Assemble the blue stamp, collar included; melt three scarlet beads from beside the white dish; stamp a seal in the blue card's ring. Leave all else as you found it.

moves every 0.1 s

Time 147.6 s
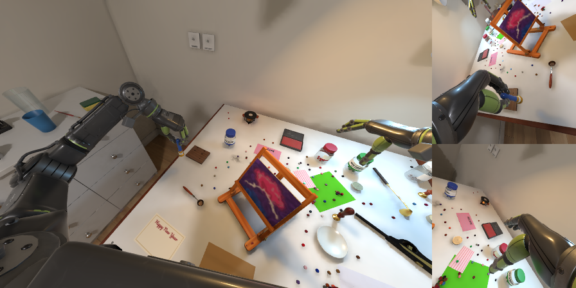C548 R610587328493596525483474595096t515488623i521606624m504606625r487607622l472604602e624585228 L462603350499600500400499501006t513462624i524442625m506442625r490457556l478459551e391578299 E510548

R512488472495510498500 L491483481500472500500
R510490476496508498500 L492485482500475499500t504485494
R508492480497507499500 L493486485500478499500
R506494484497506499500 L495489488499483500500
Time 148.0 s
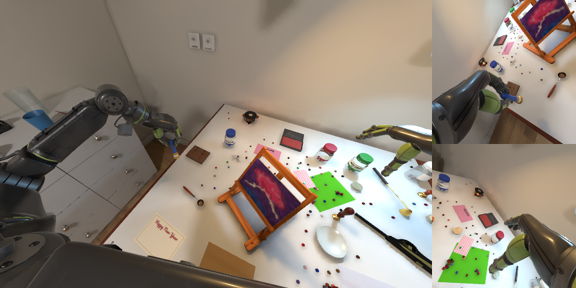C548 R616582315499598520498480598096t515488623i521606624m504606625r487607622l472604602e625583222 L458596342499600500409500459006t514463624i524441625m507442625r490457556l478459551e382573290 E510548

R505495488497504499500 L496492491499488500500
R503497494 L498496495500493500500
R501498498
R500499499
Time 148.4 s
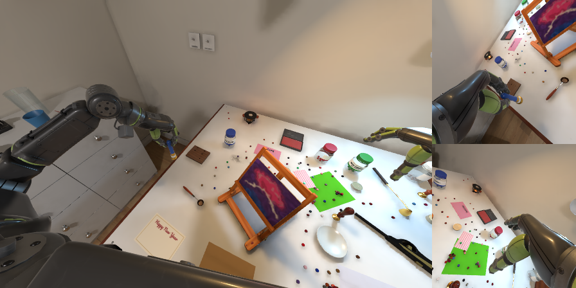C548 R617581312500598518501482598096t515488623i521606624m504606625r487607622l472604602e625583221 L458594340499600500415499448006t514463624i524441625m507442625r490457556l478459551e380571287 E510548

L499499500
hold
hold
R499499499 Lt504485495
R499498499
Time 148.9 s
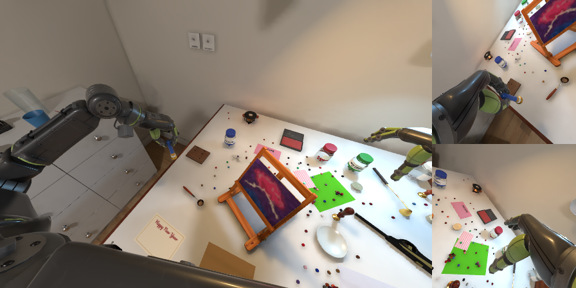C548 R617581312500598517501483598096t515488623i521606624m504606625r487607622l472604602e625583221 L457594340499600500415499448006t514463624i524441625m507442625r490457556l478459551e380571287 E510548

hold
hold
hold
B499500498
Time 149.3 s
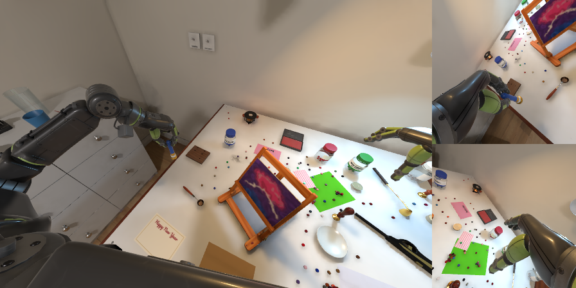C548 R617580311500598517501483598096t515488623i521606624m504606625r487607622l472604602e626583221 L457594340499600500415499448007t514463624i524441625m507442625r490457556l478459551e380571287 E510548

B495499491
B488498481
B482497471
B476497462
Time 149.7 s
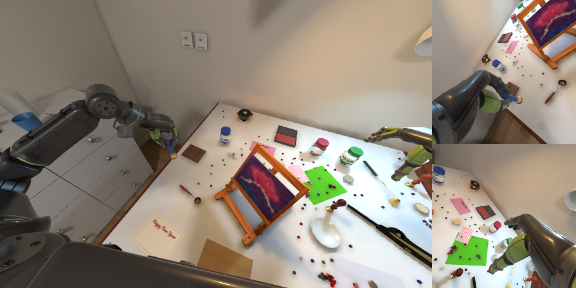C548 R617580311501599517501483599096t515488623i521606624m504606625r487607622l472604602e626583220 L457595339499600499414499448007t515463624i524441625m507442625r490457556l478459551e379571286 E510548

Lt505485495m499507497 B471496454
B466496446
B462496439
B458495432
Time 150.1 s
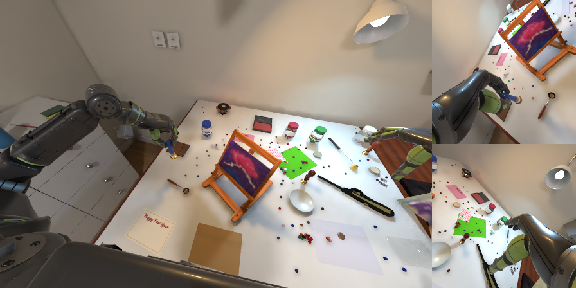C548 R617581311500599517501483599096t515488623i521606624m504606625r487607622l472604602e625583220 L457594339499600499415499448006t517463624i524440625m506443624r490457556l478459551e379571287 E510548

B455495427
Lt501485495i498510497m500505498 B453495424
B451495422
B450495420
